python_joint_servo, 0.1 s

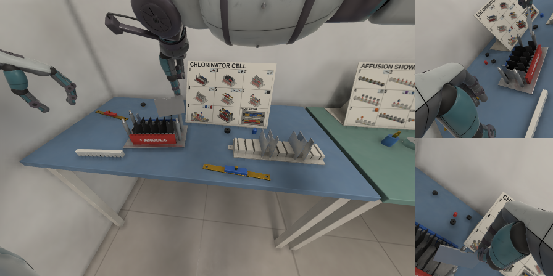R joints 149 5 -91 101 71 -75 79, 654 301 239, 9 5 -99, 92 38 10, 0, tips 21 51 152, 25 66 155, 9 56 79. L joints 22 65 62 110 88 -103 -12, 470 661 206, 0 0 -100, -97 26 0, 50, tips 22 -23 153, 30 -93 154, 6 -93 154. Torso joints 280. Camera 256 31 418, 71 28 -65, 37 -93 0
right.servo_j([2.605, 0.088, -1.584, 1.756, 1.239, -1.313, 1.383])
right.gripper.move(0.000)
right.move_thumb(0.021, 0.051, 0.152)
right.move_index(0.025, 0.066, 0.155)
right.move_middle(0.009, 0.056, 0.079)
left.servo_j([0.375, 1.141, 1.087, 1.917, 1.530, -1.805, -0.215])
left.gripper.move(0.050)
left.move_thumb(0.022, -0.023, 0.153)
left.move_index(0.030, -0.093, 0.154)
left.move_middle(0.006, -0.093, 0.154)
torso.move(0.280)

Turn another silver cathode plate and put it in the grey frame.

right.servo_j([2.585, 0.083, -1.563, 1.717, 1.269, -1.203, 1.221])
right.move_thumb(0.027, 0.081, 0.138)
right.move_index(0.031, 0.034, 0.139)
left.servo_j([0.380, 1.147, 1.093, 1.913, 1.535, -1.810, -0.212])
left.move_thumb(0.022, -0.022, 0.153)
left.move_index(0.030, -0.092, 0.155)
torso.move(0.275)
